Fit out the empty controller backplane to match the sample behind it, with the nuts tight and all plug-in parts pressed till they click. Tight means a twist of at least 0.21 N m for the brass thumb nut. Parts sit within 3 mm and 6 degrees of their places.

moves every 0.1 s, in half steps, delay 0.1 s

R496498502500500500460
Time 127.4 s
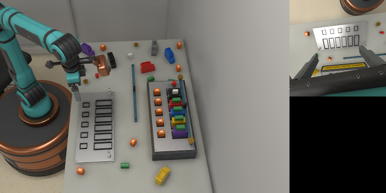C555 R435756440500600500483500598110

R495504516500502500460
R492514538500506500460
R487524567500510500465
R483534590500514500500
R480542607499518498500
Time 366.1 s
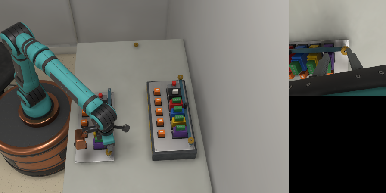C555 R464815409500600500527500404047

R516482620500452500500
R515484622500452500500
R515484622500452500500
R515490622502452499500
R517496622502450499500
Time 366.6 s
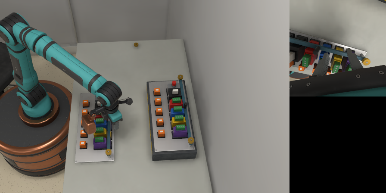C555 R468812434500600499558499419047

R517504622502450499500
R517508622500452500500
R515510622500452500500
R514510621502452499500
R514512621502452499500
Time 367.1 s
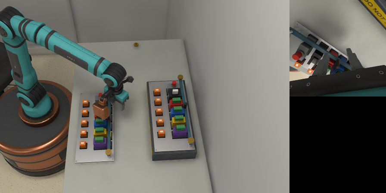C555 R472813459500600499583500444047

R514512621502452499500
R517512622502452499500
R517512622502452499500
R517514622500452500500
R515512622500452500500
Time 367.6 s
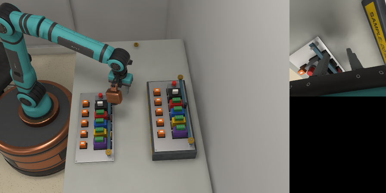C555 R476816485500600500597500476047

R515512622502452499500
R515512622502452499500
R517512622502452499500
R517512622502452499500
R517512622502450499500
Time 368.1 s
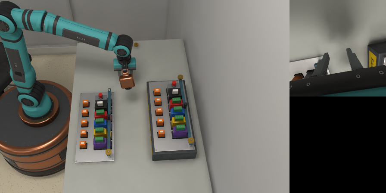C555 R479819510500600499599500512047

R517512622502450499500
R517512622502452499500
R517514622502452499500
R517514622502452499500
R517514622502452499500
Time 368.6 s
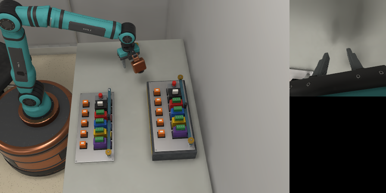C555 R483822535500600499589500546047

R517512622500452500500
R519512621500452500500
R519512621502452499500
R518514619502452499500
R517512617502452499500
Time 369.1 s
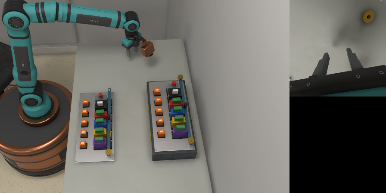C555 R487826561500600499567501574047

R515512613502454499500
R514516603502460499500
R513516588502466499500
R509514563502476499500
hold
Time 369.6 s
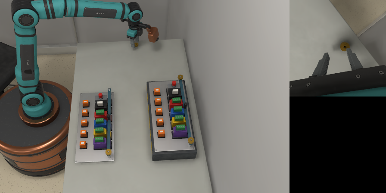C555 R490829583501600499541500591047

hold
hold
R500498500501500502500
hold
hold
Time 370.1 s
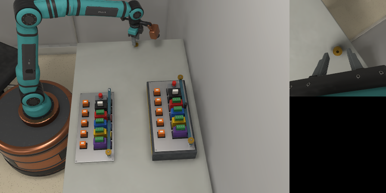C555 R491830588501600500535500594047

hold
hold
hold
R498498496
R500498496
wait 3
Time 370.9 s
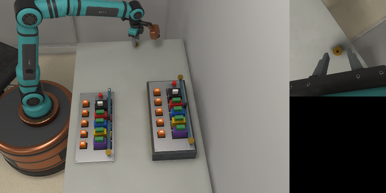C555 R491830587500600500535500594047

R498508496
R498518496
R499528498
R499528498
R499524498
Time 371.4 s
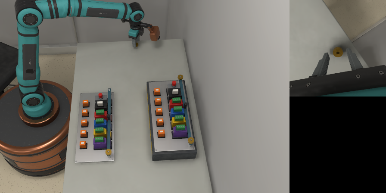C555 R491834587500600500535500594047

R499516498
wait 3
R497498499
hold
hold
R499498498499500498460
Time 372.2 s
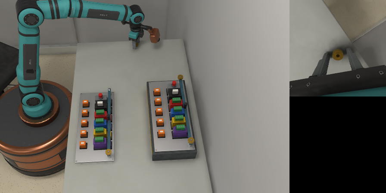C555 R491837587500600500535500594047

R499498498499500498460
R499498498500500500460
R499496498500500500473
hold
hold
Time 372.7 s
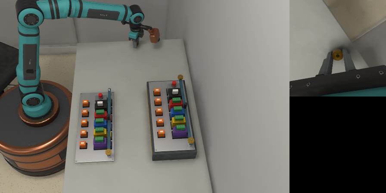C555 R491837587500600500535500594027

R496486497502498499500
R495464489502496499500
R485450467502488499500
R475452434500476500500
R464464408500464500500
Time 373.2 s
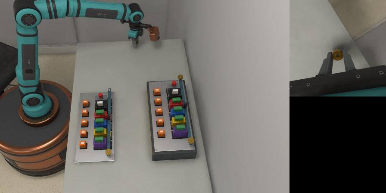C555 R490832584501600500531499595027

R460472390500458500500
R456476383498456501500
R457478380498454501500
R455478381498454501500
R455478381500454500500
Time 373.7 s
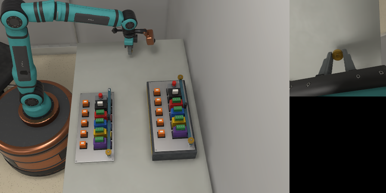C555 R482826561500600500501500600027

R455478381500454500500
R455480381497454499500
R455480381497454499500
R455480381497454499500
R455478381498454501500
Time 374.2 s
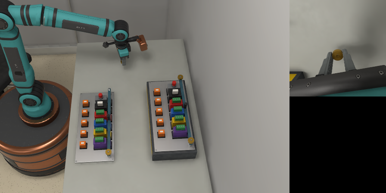C555 R473823536501600500468500595027

R455478381498454501500
R456478383498454501500
R456478383500454500500
R456480383500456500500
R457480385498456501500
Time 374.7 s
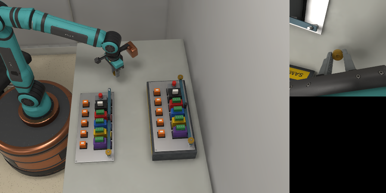C555 R464819512501600501438500578027

R462490394498460501500
R467506413498466501500
R475514438498476501500
R485512467
hold
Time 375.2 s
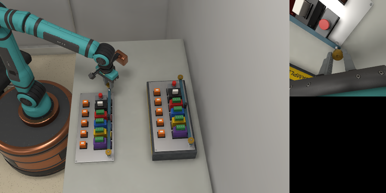C555 R458819493500600501420500560027

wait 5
R499496503
hold
hold
hold
R498502501
R498506501
R498510501
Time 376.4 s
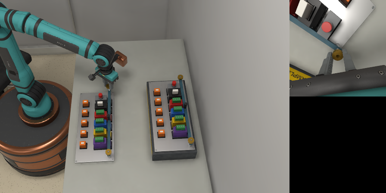C555 R457819492500600500420500560027

R498510501
R498512501
R498514501
R498514501
R498510501
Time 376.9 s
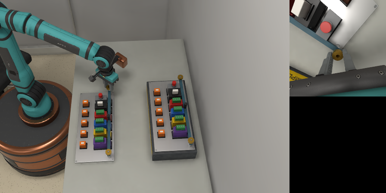C555 R458822492500600500420500560027

R498506501
hold
hold
R498500501499546498500
R496500502499592498500
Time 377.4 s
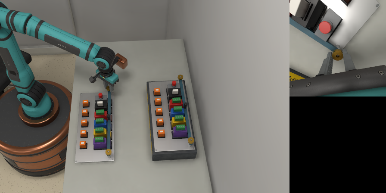C555 R458824492500600500420500560027

R496500502499628498500
R496500502500640500500
R496500502500642500500
R496500502500644500500
R496500502500644500500
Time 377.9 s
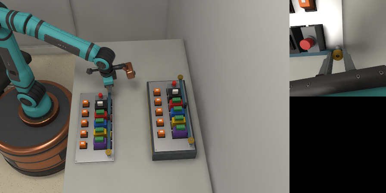C555 R458824492500600500488500599027

R497500504500644500500
R497500504500644500500
R499500503500644500500
R499500503500644500500
R499500503500644500500
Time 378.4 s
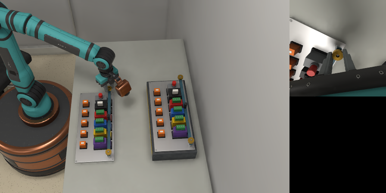C555 R458824492501600500580500560027

R499500503500644500500
R499500503500644500500
R499500503500642500500
R499500503502642499500
R499500503502644499500
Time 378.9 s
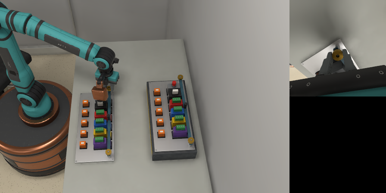C555 R458824492500600500593500462027

R499500503502644499500
R499500503502640499500
R499500503500628500500
R499500503500590500500
R499500503500550500500
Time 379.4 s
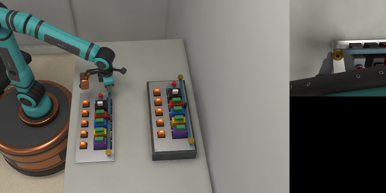C555 R458824492500600500517500401027

hold
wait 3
R498498501
hold
hold
hold
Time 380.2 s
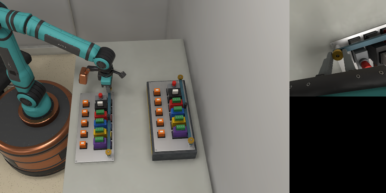C555 R458824492500600500495500400027

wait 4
R498498501500500500510
hold
hold
hold
R498496501500490500500
R498498501500454500500
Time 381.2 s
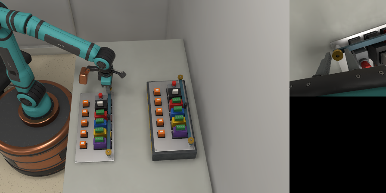C555 R458824492500600500496500400037

R498498501500414500500
R498500501500382500500
R498498501500368500500
R498498501499360498500
R498498501499358498500
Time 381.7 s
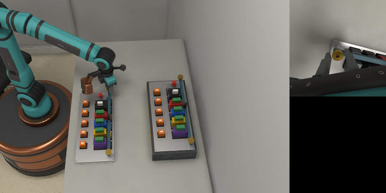C555 R458824492500600500560500420037

R498498501499358498500
R498498501500358500500
R498496501500358500500
R498496501500358500500
R498496501499358498500
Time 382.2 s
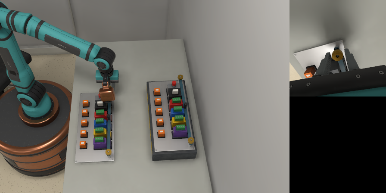C555 R458824492500600500599500512037

R498498501499358498500
R496498502499360498500
R496498502500360500500
R498498501500358500500
R498498501500358500500
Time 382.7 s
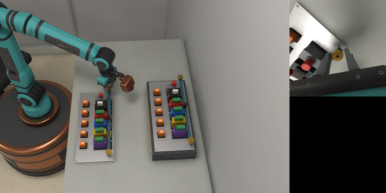C555 R458824492500600500541500591037

R498496501500358500500
R498496501500358500500
R498496501500358500500
R498498501500358500500
R498498501500358500500
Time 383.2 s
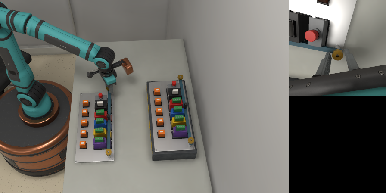C555 R458824492500600499442501582037

R498498501500358500500
R498498501500360500500
R498498501501360502500
R498498501501358502500
R498496501500358500500
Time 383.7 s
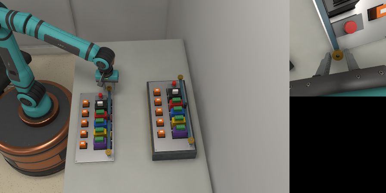C555 R458824492501600500400501493037

R498496501500358500500
R498496501498364501500
R498498501498400501500
R498498501498444501500
hold
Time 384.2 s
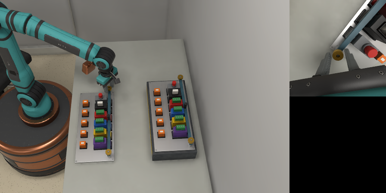C555 R458824492500600500445500416037

hold
hold
hold
R498498501500500500463
hold
hold
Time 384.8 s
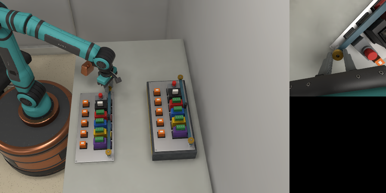C555 R458824492500600500449500414027

hold
R498498501502522499500
R498498501502564499500
R498498501502606499500
R498498501502630499500
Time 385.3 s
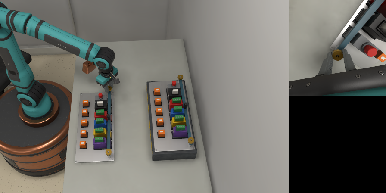C555 R458824492500600500433500426027

R498498501502640499500
R498498501502642499500
R498498501499642498500
R498498501499642498500
R498498501499642498500
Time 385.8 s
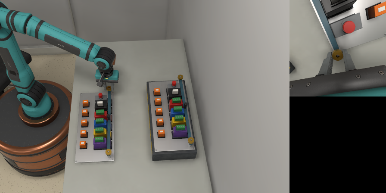C555 R458824492500600500401500517027

R498498501501642497500
R498498501499642498500
R498498501499642498500
R498498501499642498500
R498498501499644498500
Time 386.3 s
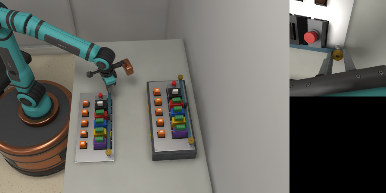C555 R458824492500600500465500594027

R498498501500644500500
R498498501500642500500
R498498501500642500500
R498498501500642500500
R498498501500642500500
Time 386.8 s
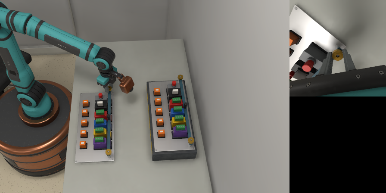C555 R458824492500600500563500578027

R498498501500642500500
R498498501500642500500
R498498501500642500500
R498498501500642500500
R498498501500642500500
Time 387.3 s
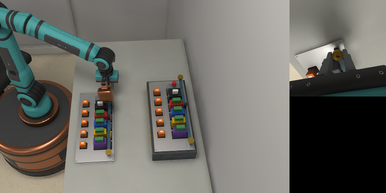C555 R458824492500600500599500485027

R498498501500642500500
R498498501500642500500
R498498501500642500500
R498498501500640500500
R498498501502618499500
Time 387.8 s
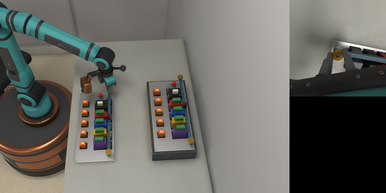C555 R458824492500600500538500407027

R498498501502574499500
R498498501500534500500
hold
hold
hold
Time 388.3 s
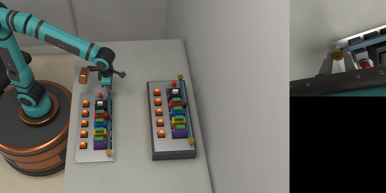C555 R458824492500600500496500400027

R498498501500500500510
hold
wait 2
R498498501500496500500
R498498501500460500500
R498498501500414500500
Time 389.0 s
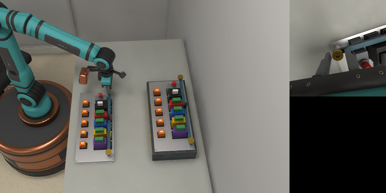C555 R458824492500600500496500400037

R498498501500378500500
R498498501499364498500
R498496501499360498500
R496496502499358498500
R496496502500358500500
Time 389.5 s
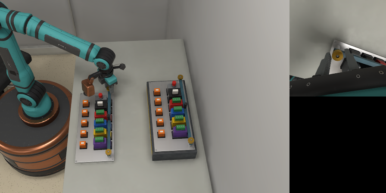C555 R458824492500600500568500427037

R498498501500358500500
R498498501499358498500
R498498501499358498500
R496498502499358498500
R498498501499358498500
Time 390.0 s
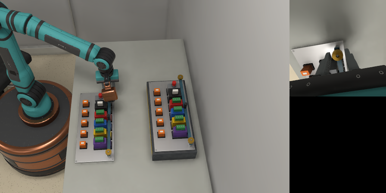C555 R458824492500600500598500522037

R498498501499358498500
R498496501499358498500
R498496501500358500500
R498498501500358500500
R498498501500360500500
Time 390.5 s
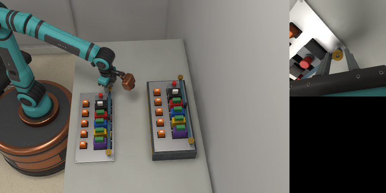C555 R458824492500600500531500595037

R498498501500360500500
R498498501500358500500
R498498501500358500500
R498498501500358500500
R498496501500358500500
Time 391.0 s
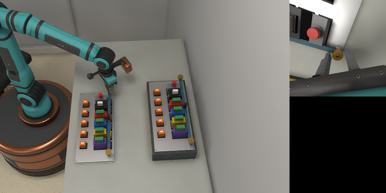C555 R458824492500600500434500575037

R498498501500358500500
R498498501500358500500
R498498501500358500500
R498496501500358500500
R498496501498360501500
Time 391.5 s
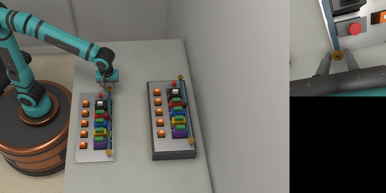C555 R458824492501600500402501482037

R498498501498364501500
R498498501498400501500
R498498501500444500500
hold
hold
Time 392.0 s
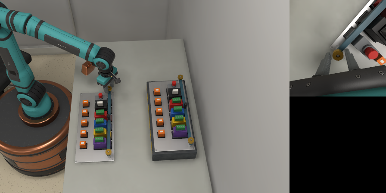C555 R458824492501600500448500415037

hold
hold
R498498501500500500463
hold
hold
R498498501
